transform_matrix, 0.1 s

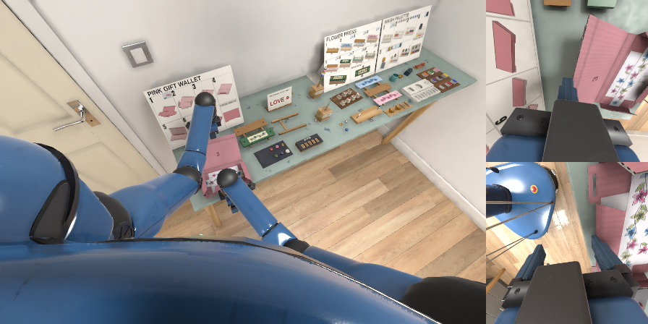R 340 123 15, -2 -1 -100, 86 52 -2, 92. L 605 281 98, 3 2 -100, -85 -52 -4, 0. Base. Head 13 61. Camera 93 14 844, 47 11 -87, 22 -97 0
right matrix: -0.518 0.855 -0.017 0.340 0.856 0.518 -0.014 0.123 -0.004 -0.022 -1.000 0.015; gripper: 0.092
left matrix: 0.519 -0.854 0.031 0.605 -0.855 -0.519 0.019 0.281 0.000 -0.037 -0.999 0.098; gripper: 0.000
base: 0.000 0.000 0.000
head: 0.225 1.064

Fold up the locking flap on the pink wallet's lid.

right matrix: -0.517 0.856 -0.011 0.343 0.856 0.517 -0.011 0.125 -0.004 -0.015 -1.000 0.014; gripper: 0.094
left matrix: 0.516 -0.856 0.035 0.585 -0.857 -0.515 0.024 0.268 -0.003 -0.042 -0.999 0.118; gripper: 0.015
head: 0.224 1.064
